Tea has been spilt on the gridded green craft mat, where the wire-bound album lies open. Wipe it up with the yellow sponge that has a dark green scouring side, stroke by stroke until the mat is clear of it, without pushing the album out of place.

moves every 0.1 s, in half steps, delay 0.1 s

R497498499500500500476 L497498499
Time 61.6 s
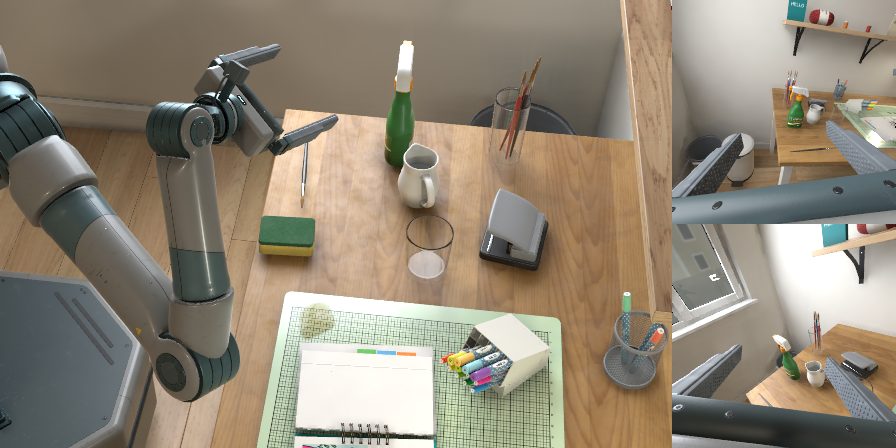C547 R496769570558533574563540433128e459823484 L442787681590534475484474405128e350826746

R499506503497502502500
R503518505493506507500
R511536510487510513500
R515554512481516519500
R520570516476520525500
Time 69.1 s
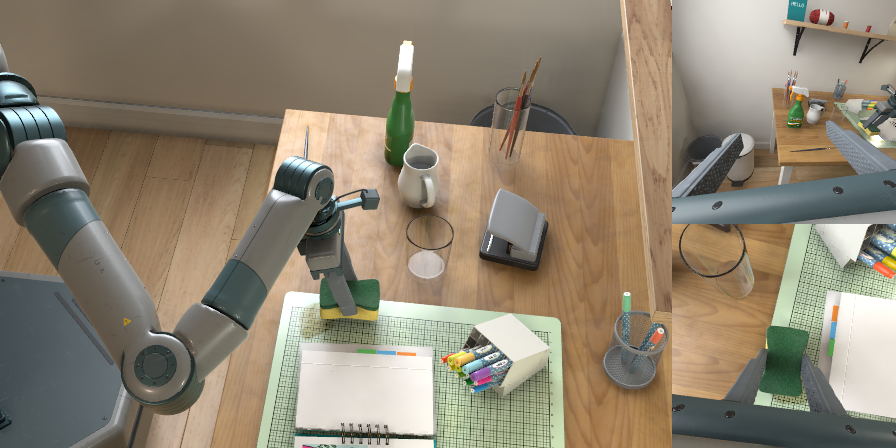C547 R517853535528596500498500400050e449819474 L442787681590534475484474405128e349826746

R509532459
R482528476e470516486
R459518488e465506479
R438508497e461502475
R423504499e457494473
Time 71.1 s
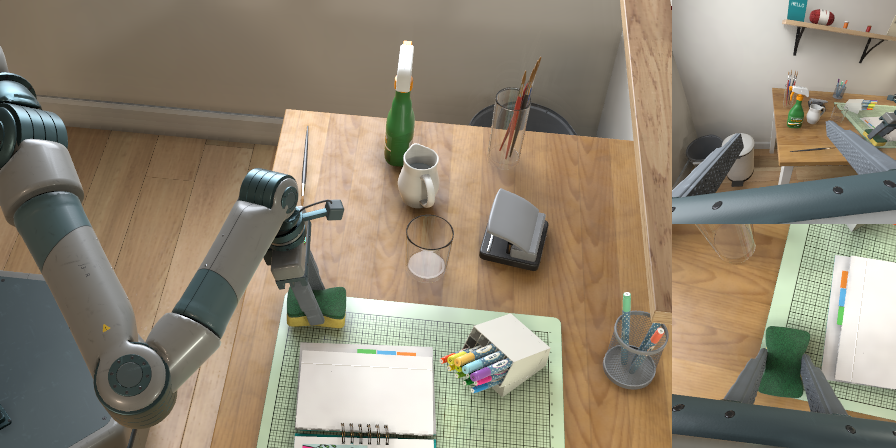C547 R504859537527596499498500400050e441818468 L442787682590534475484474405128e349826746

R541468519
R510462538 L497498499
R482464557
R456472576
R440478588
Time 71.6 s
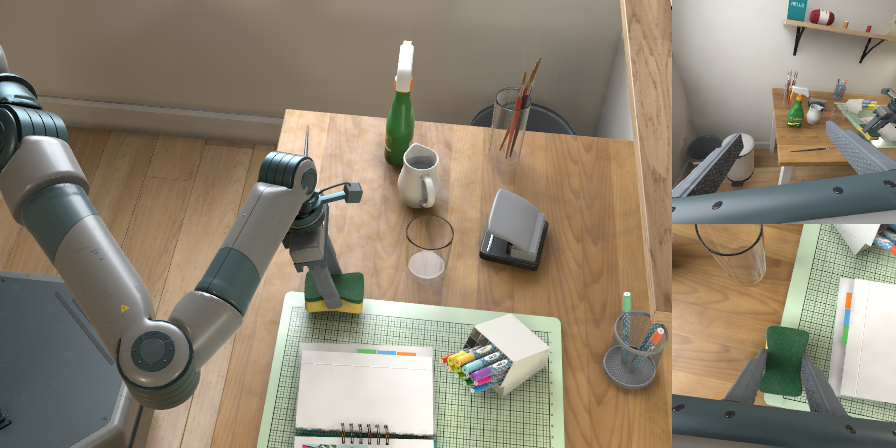C547 R509854543528596499498500400050e449809471 L442787681590534475484474405128e350826746

R440484584
R449488568
R464492544
hold
hold
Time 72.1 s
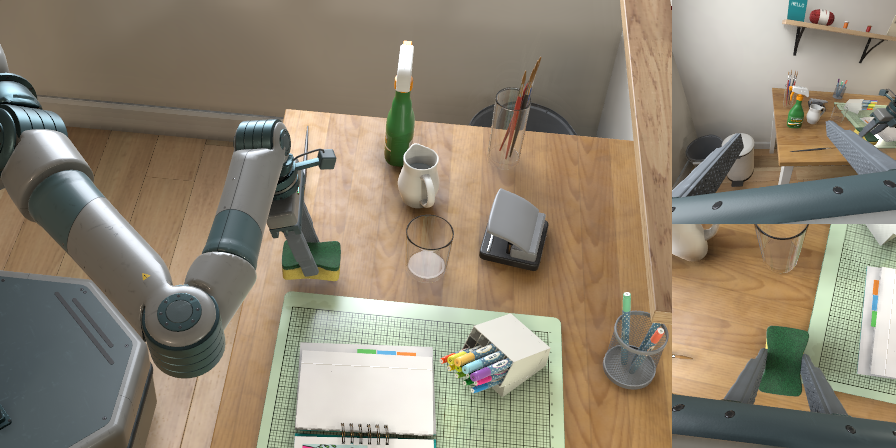C547 R499851557528596499498499400050e458797476 L442787681590534475484474405128e350826746

hold
hold
hold
hold
R486498523
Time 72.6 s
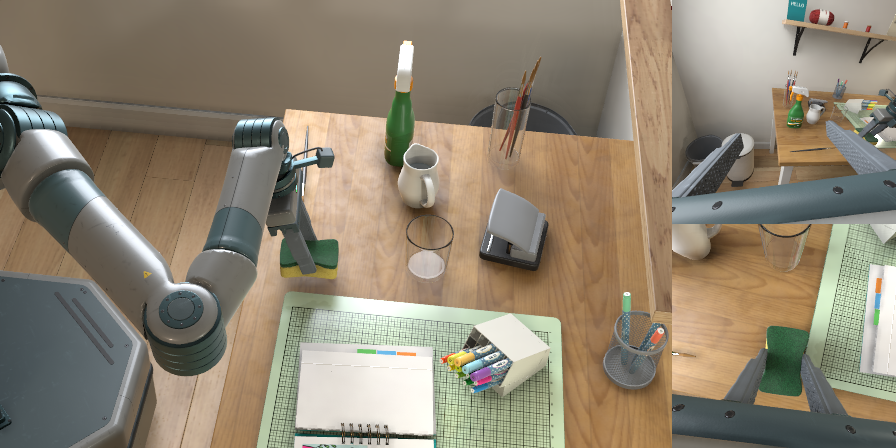C547 R499851557528596499498500400050e458796476 L442787681590534475484474405128e350826746

R472500546
R457504577500502500500
R448508593500504500500e575376585
R449516587e571388590
R457526570501502502500e559422581
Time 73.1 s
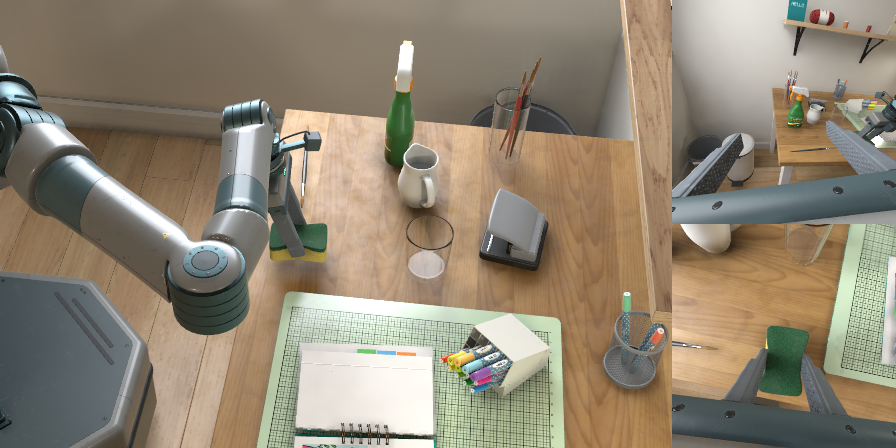C547 R493852569529596498496499400050e466783484 L442787681590534475484474405128e350826746

R470536545501502502500
R481540526
R489532512
hold
hold
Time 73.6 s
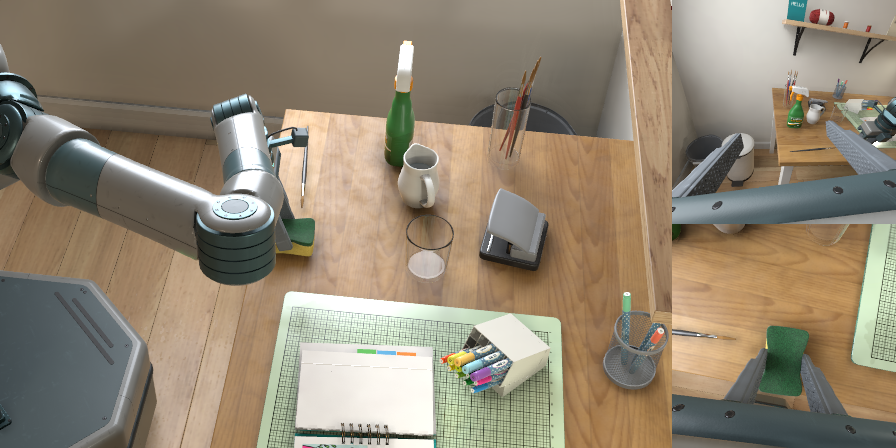C547 R488859576528596498495499400050e475773496 L442787681590535475484474405128e350826746

hold
hold
R498500501500500500540
R498500501500500500540
R498498501500500500536
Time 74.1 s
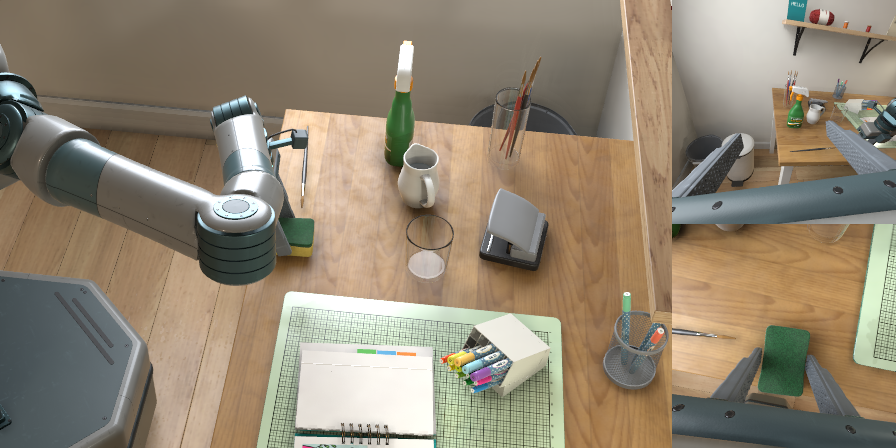C547 R488860577528596498495500400083e475773496 L442787681590534475484474405128e350826746

hold
R497492499
R497474499
R494452499500500500524
R493418500
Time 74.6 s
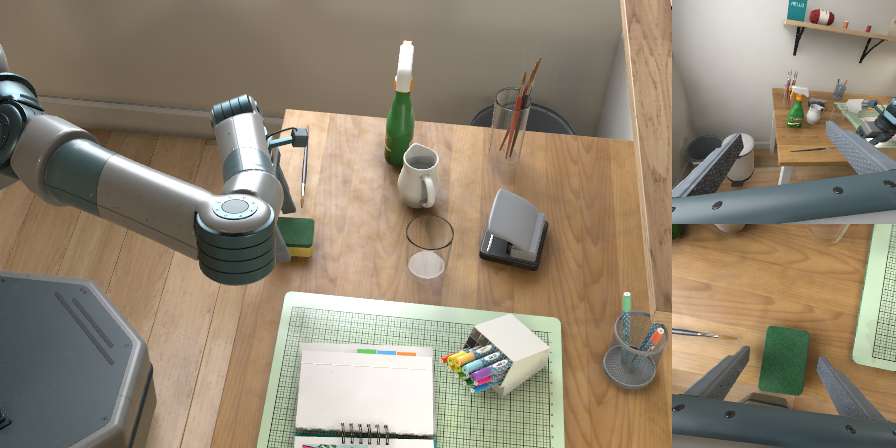C547 R488858577528596498495500400119e475773496 L442787681590535475484474405128e350826746

R490392499
R489376502
R489374502e487464491
R491392501
R493414500
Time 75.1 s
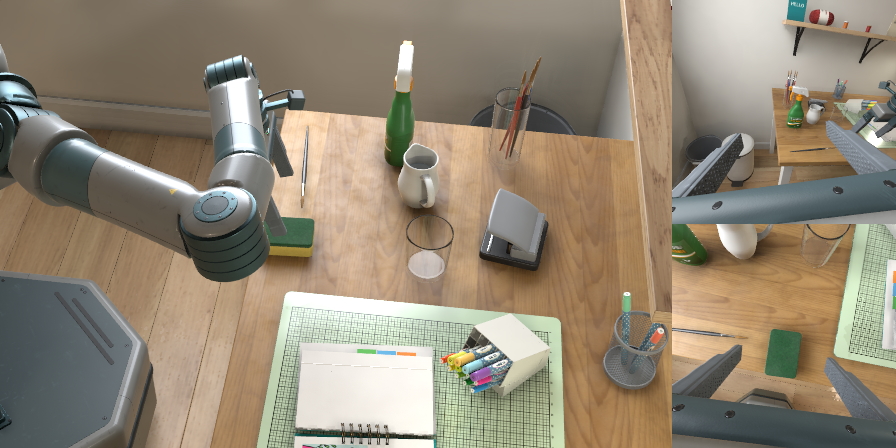C547 R487837577528596499495500400128e472767493 L442787681590534475483474405128e350826746

R494446499
hold
hold
hold
hold
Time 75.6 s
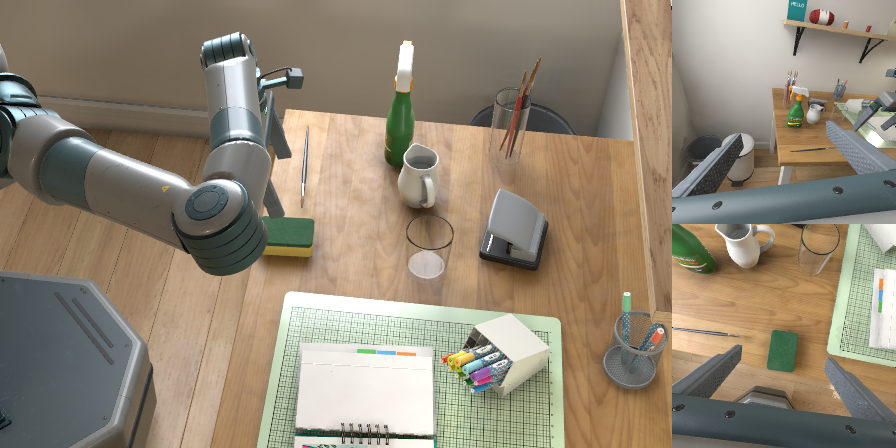C547 R486828577527596499495500400128e471764493 L442787681590534475484474405128e350826746

hold
hold
hold
hold
hold
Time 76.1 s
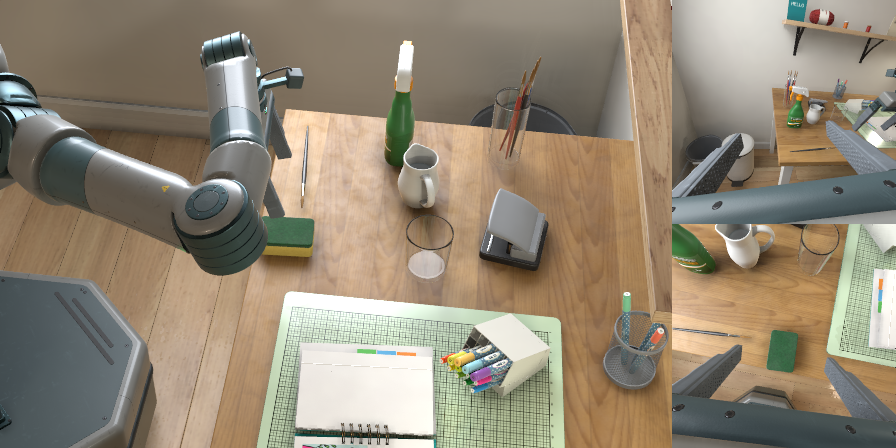C547 R486828577528596498495500400128e471764493 L442787681590534475484474405128e350826746

hold
hold
hold
hold
hold
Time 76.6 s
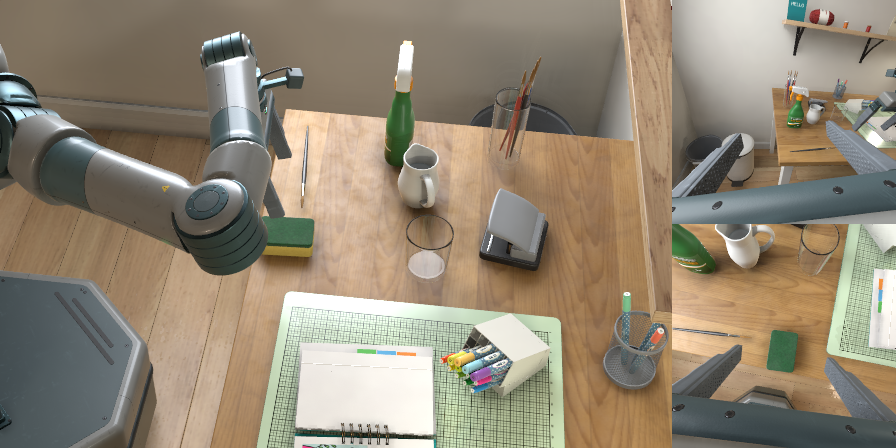C547 R486828577528596498495500400128e471764493 L442787681590534475484474405128e350826746

hold
hold
hold
hold
hold
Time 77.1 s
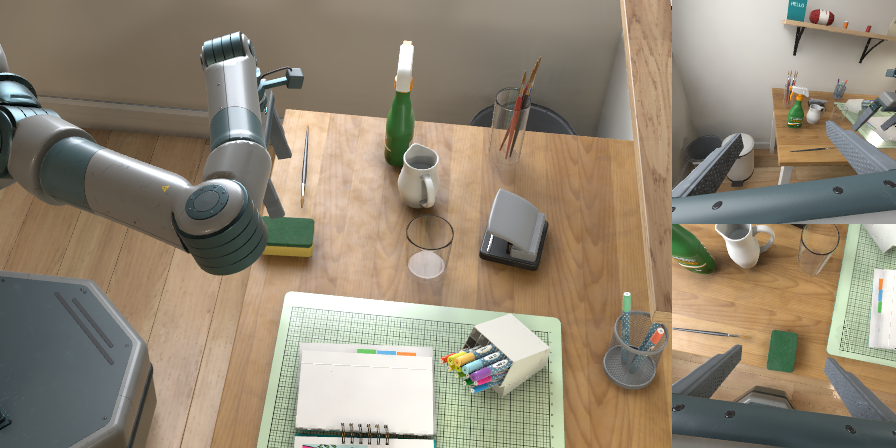C547 R486828577528596498495500400128e471764493 L442787681590534475484474405128e350826746

done
